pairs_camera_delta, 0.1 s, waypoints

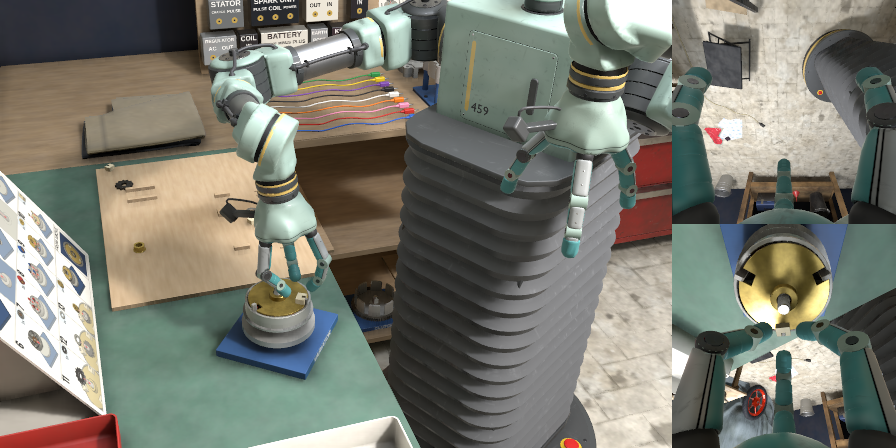R -60 87 1147, 14 86 49, 76 -41 51, 29, tips 0 -22 147, 20 11 146, -20 11 146. L 278 -19 903, -2 84 54, -73 -38 56, 142, tips 0 82 147, 71 -41 147, -71 -41 147. Base. Camera 1601, 2 -84 -54

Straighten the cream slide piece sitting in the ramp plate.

R: position x=+8 y=+6 z=+0 rotation rx=-2.2 ry=+3.5 rz=-5.5 grip=-1 thumb thumb_x=+0 thumb_y=+0 thumb_z=+0 index index_x=+1 index_y=+0 index_z=+0 middle middle_x=+0 middle_y=+1 middle_z=+0 | L: position x=+0 y=+0 z=+0 rotation rx=-0.1 ry=+0.0 rz=+0.0 | base forward=+0 left=+0 turn_left=+0.0
